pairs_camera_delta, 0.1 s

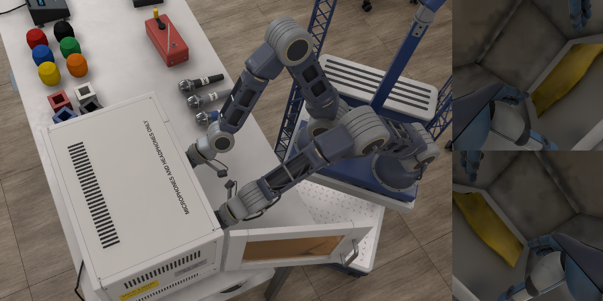R -161 99 1421, -34 58 74, -84 18 -52, 81, tips 13 -10 103, 17 89 104, 3 90 105, -10 90 102. L -82 238 1345, -34 58 75, 85 -16 51, 81, tips 13 10 103, 17 -85 105, 3 -90 105, -10 -90 102. Camera 1395, 5 -50 -87

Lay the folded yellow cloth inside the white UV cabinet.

R: position x=+40 y=-19 z=+0 rotation rx=+2.5 ry=+4.9 rz=-2.7 thumb thumb_x=+0 thumb_y=+0 thumb_z=+0 index index_x=+0 index_y=+0 index_z=+0 middle middle_x=+0 middle_y=+0 middle_z=+0 ring ring_x=+0 ring_y=+0 ring_z=+0 | L: position x=+38 y=-21 z=+2 rotation rx=+2.5 ry=+4.9 rz=-2.7 thumb thumb_x=-1 thumb_y=+0 thumb_z=+0 index index_x=+0 index_y=-4 index_z=-1 middle middle_x=+0 middle_y=+0 middle_z=+0 ring ring_x=+0 ring_y=+0 ring_z=+0
